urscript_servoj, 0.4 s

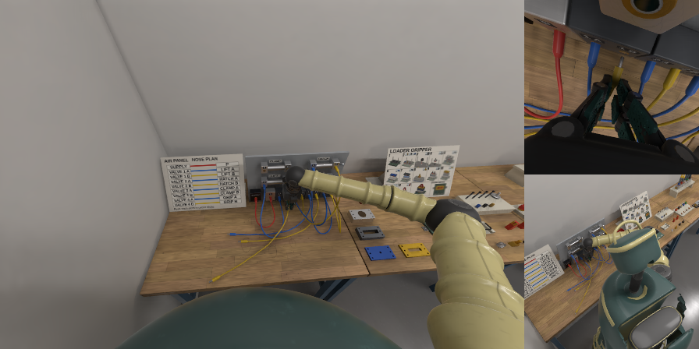R joints 71 39 92 109 -114 -82 61, 696 -74 85, 12 2 -99, 17 -99 0, 12. Torso joints 759. Head 6 43. Camera 133 8 812, 73 7 -68, 10 -100 0
servoj([1.2308, 0.6736, 1.6073, 1.8965, -1.9913, -1.4291, 1.0713])
rq_move(228)
set_torso([0.759])
set_head([0.0985, 0.7508])

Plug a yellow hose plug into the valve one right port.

servoj([1.2344, 0.6697, 1.6061, 1.8870, -1.9879, -1.4271, 1.0661])
rq_move(255)
set_head([0.0964, 0.7492])
